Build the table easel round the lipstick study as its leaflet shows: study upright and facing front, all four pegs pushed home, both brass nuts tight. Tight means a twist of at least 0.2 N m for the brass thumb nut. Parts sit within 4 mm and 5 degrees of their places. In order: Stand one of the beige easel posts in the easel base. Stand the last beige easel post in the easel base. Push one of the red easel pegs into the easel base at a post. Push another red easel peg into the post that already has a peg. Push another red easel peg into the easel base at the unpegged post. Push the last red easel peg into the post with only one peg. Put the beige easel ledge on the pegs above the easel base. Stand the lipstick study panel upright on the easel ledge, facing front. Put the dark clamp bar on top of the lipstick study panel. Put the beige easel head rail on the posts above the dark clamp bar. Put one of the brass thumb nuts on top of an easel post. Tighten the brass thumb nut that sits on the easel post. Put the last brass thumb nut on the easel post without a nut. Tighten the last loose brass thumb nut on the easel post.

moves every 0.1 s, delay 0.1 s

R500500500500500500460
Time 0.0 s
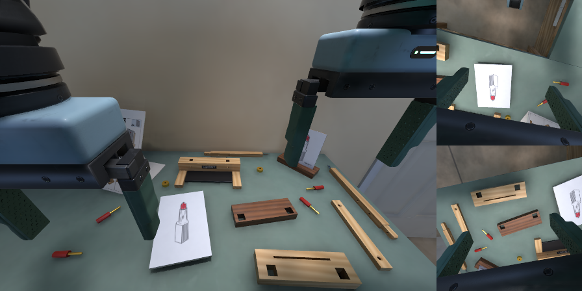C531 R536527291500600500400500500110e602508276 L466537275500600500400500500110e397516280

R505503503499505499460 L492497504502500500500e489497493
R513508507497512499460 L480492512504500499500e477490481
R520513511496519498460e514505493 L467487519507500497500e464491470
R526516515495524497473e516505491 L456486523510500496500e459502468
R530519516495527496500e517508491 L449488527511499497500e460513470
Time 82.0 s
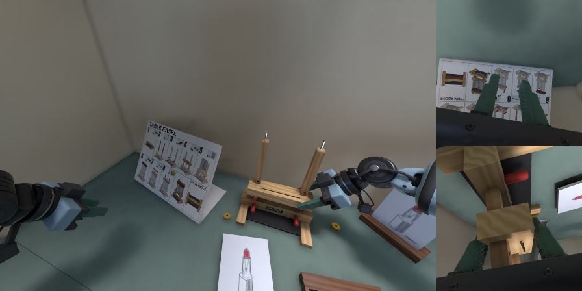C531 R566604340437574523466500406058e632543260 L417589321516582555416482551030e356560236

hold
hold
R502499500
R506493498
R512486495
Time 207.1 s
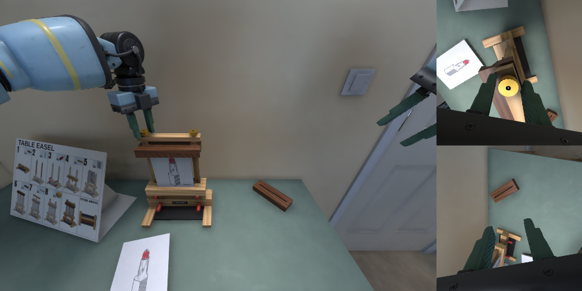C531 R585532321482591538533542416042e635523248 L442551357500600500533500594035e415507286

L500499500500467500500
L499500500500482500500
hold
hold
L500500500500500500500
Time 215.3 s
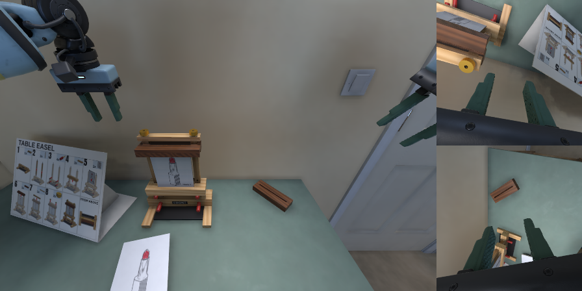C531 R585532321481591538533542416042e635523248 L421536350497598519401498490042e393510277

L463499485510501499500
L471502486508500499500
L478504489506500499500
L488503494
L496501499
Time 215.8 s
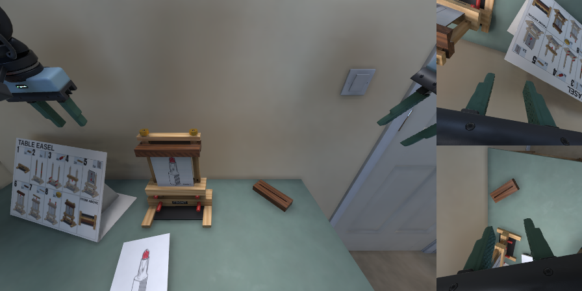C531 R585532321482591538533542416042e635523248 L405537343498594535400502491042e373517261

hold
hold
hold
hold
hold
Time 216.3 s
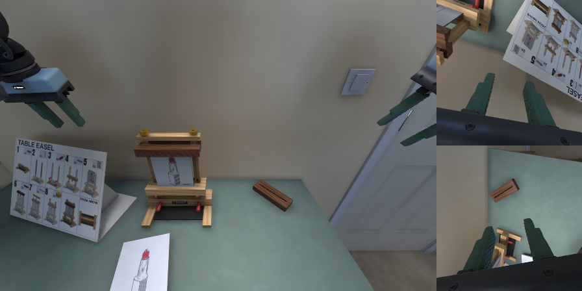C531 R585532321482591538533542416042e635523248 L404537343498594534400502491042e373517262

hold
hold
hold
hold
hold
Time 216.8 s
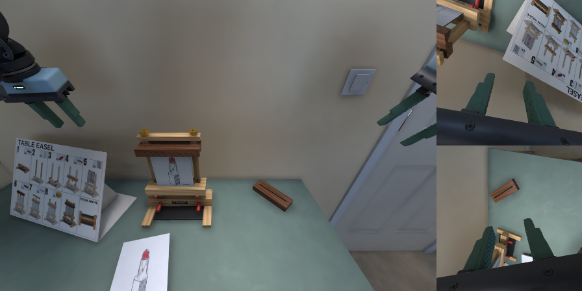C531 R585532321482591538533542416042e635523248 L404537343498594534400502491042e373517262

done
